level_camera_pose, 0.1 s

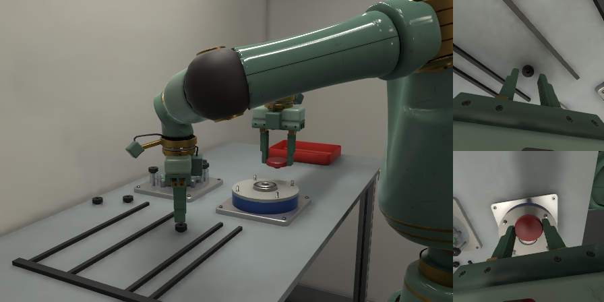R 117 271 1042, 1 100 1, 92 0 -40, 49. L -91 334 870, 0 100 0, -4 0 100, 36. Base. Camera 1195, 0 24 97, 100 0 0
R529568510501600501592500460049 L477584467500600500496500600036 B500500500

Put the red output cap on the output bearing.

R524568504500600500592500461039 L477584468500600500496500600036
